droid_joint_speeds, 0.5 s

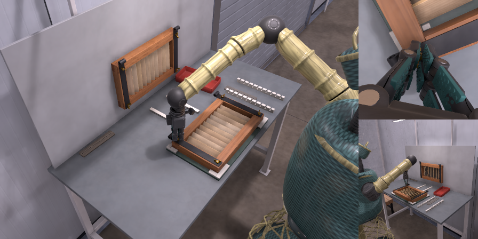R joints 118 -1 62 93 -60 -63 19, 647 249 75, 0 0 -100, -87 49 0, 7. Torso joints 596. Base. Camera -108 895 1127, 55 -48 -69, -66 -75 0

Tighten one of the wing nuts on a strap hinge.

[0.00, 0.00, 0.00, 0.00, 0.00, 0.00, -0.01, 0.92, 0.000, 0.000, 0.000, 0.000]
